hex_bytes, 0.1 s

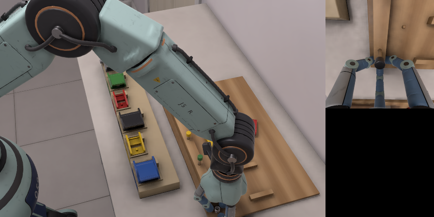R 127 771 415, 0 100 0, 98 0 -20, 19, tips 0 -18 147, 15 9 146, -15 9 146. Base. Camera 794, 0 73 69, 100 0 0

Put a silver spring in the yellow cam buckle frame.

7FF7FF80A800800800E928008417F27D67E37FE8377D67FE800800800
